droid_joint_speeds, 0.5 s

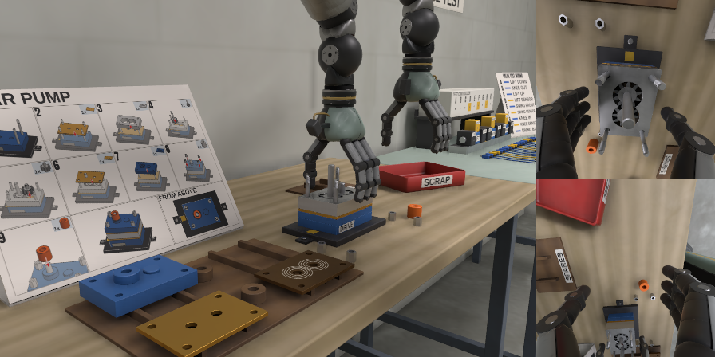R joints 91 48 -117 119 -66 -12 -21, 414 -236 142, 0 0 -100, -100 1 0, 103, tips 0 -61 145, 23 59 147, 0 59 147, -23 59 147. L joints 84 8 -117 93 -62 -8 -6, 445 4 83, 0 -1 -100, 100 -1 0, 103, tips 0 61 145, 23 -59 147, 0 -60 147, -23 -60 147. Torso joints 926. Base. Camera -32 737 287, 65 -73 -21, -75 -66 -1

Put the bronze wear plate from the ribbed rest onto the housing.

[0.00, 0.00, 0.00, 0.00, 0.00, 0.00, 0.00, 0.18, 0.000, 0.000, 0.000, 0.000, 0.000, 0.000, 0.000, 0.000, 0.000, 0.000, 0.000, 0.000, 0.21, 0.13, 0.16, 0.29, -0.19, 0.11, 0.15, 0.18, 0.000, 0.000, 0.000, 0.000, 0.000, 0.000, 0.000, 0.000, 0.000, 0.000, 0.000, 0.000, 0.000, 0.000, 0.000, 0.000]
